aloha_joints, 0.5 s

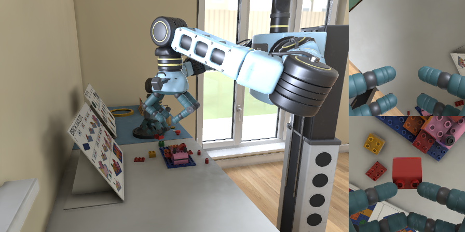R joints 78 27 -95 84 -101 73 100, 514 -81 126, 6 7 -100, -75 66 0, 20, tips 19 -17 109, 19 19 109, -19 7 104, -19 -7 104. L joints 63 71 -46 112 -92 110 18, 422 340 317, 0 0 -100, 94 -34 0, 22, tips 19 19 109, 19 -19 109, -19 -19 109, -19 19 109. Torso joints 711. Base. Camera 398 966 511, 2 -96 -27, -100 -2 -1
[1.099, 1.241, -0.807, 1.959, -1.601, 1.918, 0.310, 0.20, 0.019, 0.019, 0.109, 0.019, -0.019, 0.109, -0.019, -0.019, 0.109, -0.019, 0.019, 0.109, 1.354, 0.478, -1.656, 1.472, -1.761, 1.277, 1.748, 0.18, 0.019, -0.017, 0.109, 0.019, 0.019, 0.109, -0.019, 0.007, 0.104, -0.019, -0.007, 0.104, 0.711, 0.000, 0.000, 0.000]

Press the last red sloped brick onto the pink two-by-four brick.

[1.099, 1.242, -0.807, 1.961, -1.600, 1.917, 0.311, 0.20, 0.019, 0.019, 0.109, 0.019, -0.019, 0.109, -0.019, -0.019, 0.109, -0.019, 0.019, 0.109, 1.354, 0.479, -1.656, 1.473, -1.761, 1.277, 1.748, 0.04, 0.019, -0.009, 0.104, 0.019, 0.006, 0.101, -0.019, 0.006, 0.104, -0.019, -0.006, 0.103, 0.711, 0.000, 0.019, -0.064]
